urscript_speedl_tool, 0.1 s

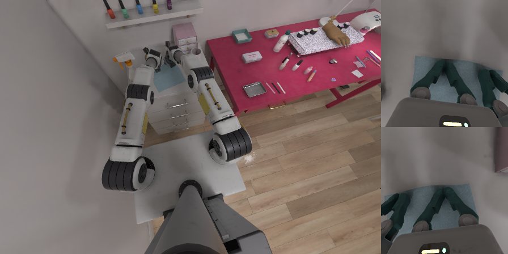R -152 658 722, -32 81 50, 85 0 53, 0. L -234 658 682, -23 84 50, 91 0 42, 0. Camera 675, 0 93 36, 100 0 0

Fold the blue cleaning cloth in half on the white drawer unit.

speedl(in_tool([0.023, 0.000, -0.016, 0.00, 0.00, 0.00]), a=5) # right
rq_move(255) # right
speedl(in_tool([0.015, 0.000, -0.022, 0.00, 0.00, 0.00]), a=5) # left
rq_move(255) # left
